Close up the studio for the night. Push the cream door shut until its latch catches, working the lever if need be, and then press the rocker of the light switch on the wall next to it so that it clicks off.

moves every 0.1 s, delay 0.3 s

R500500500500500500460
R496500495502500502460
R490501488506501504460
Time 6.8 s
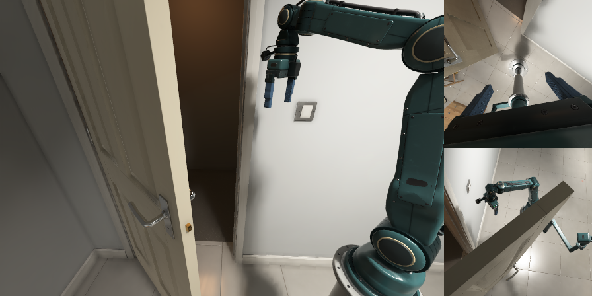C527 R548535392500600500573500568110

R482502477510501507460
R476504468512501509460
R471505460512501511460
R468507454510501512460
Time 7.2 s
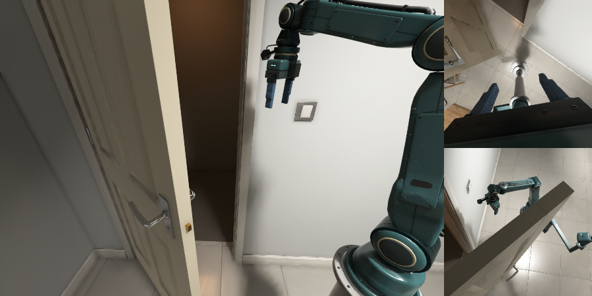C527 R546535390498600503573500568085

R464508449508501512460
R463509447506500512471
R462510446504500511500
R463510446502500511500
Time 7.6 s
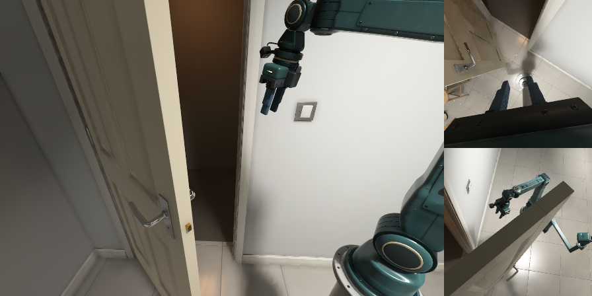C527 R537537376485597518575499567036

R462510446501500511500
R462509446500500511500
R460509448499500510500
R459508448498500510500
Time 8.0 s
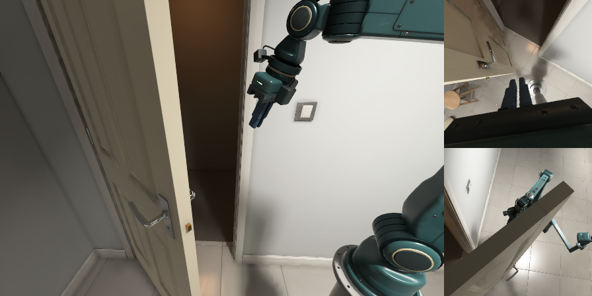C527 R521542354470592525575506566004

R457507450499501510500
R455506450499501511500
R452506454500502512500
R450505459501502513500
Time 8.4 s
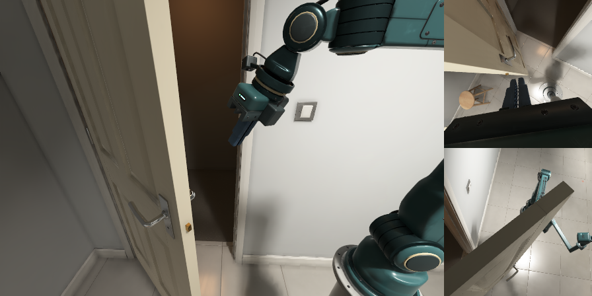C527 R507545335458588524573516566004

R449504467503503513500
R448503475504504513500
R449503489505506514500
R451502501507508515500
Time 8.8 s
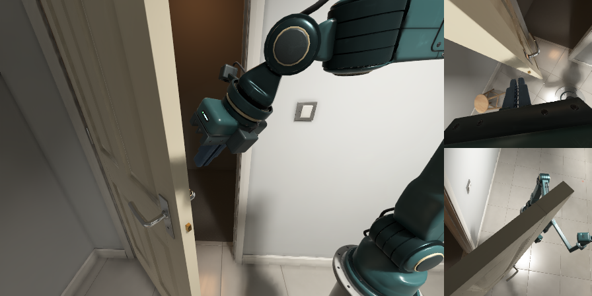C527 R489547318446580527572527564004

R458501515509510514500
R467500524511511513500
R478500528511511511500
R489499528511511509500
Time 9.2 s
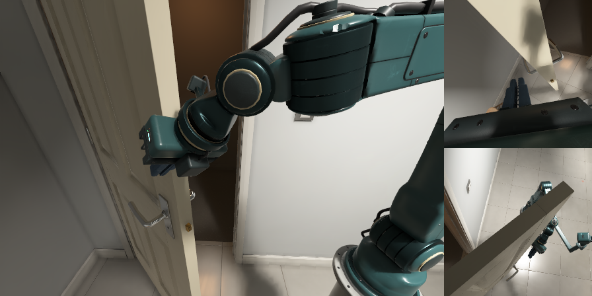C527 R470548315436567537572535560004

R496499521508508506500
hold
hold
hold
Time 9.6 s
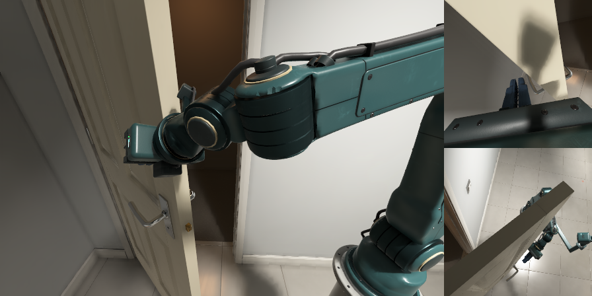C527 R463548325435552555575537555004

R500500500
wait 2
R504500505501503499500
R509500510502506499500
R514500515503509498500
R517500519503511497500
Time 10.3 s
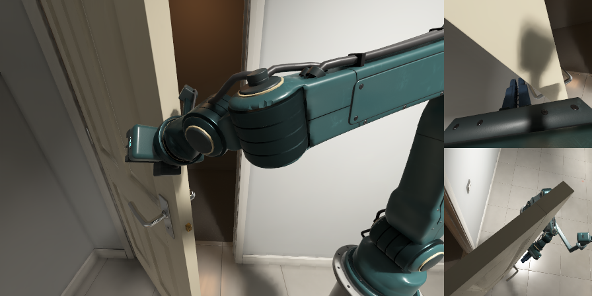C527 R463548326435550557576537554004

R524500527502514495500
R527500532501515495500
R532500539500516493500
R536500545500517493500
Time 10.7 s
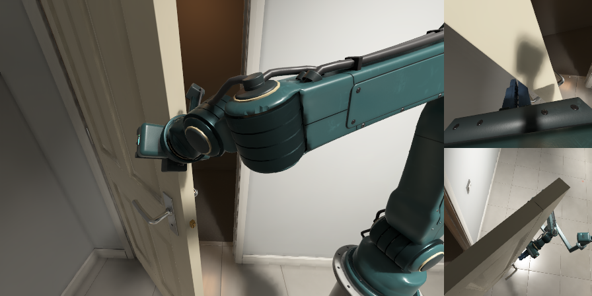C527 R468547332444550566583533546004

R536500548499518492500
R534500549500517493500
R531500549499515493500
R530500550500514493500
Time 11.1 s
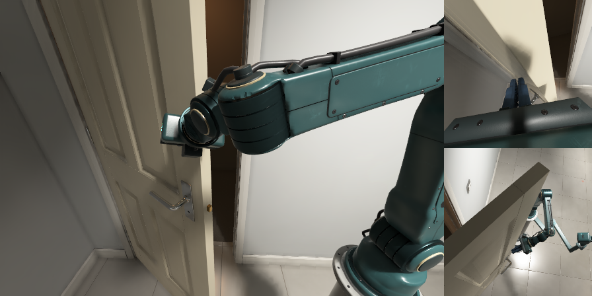C527 R478548345460553574591526531004

R529500551500513494500
R527500551500511495500
R526499553500509496500
R524499553500508496500
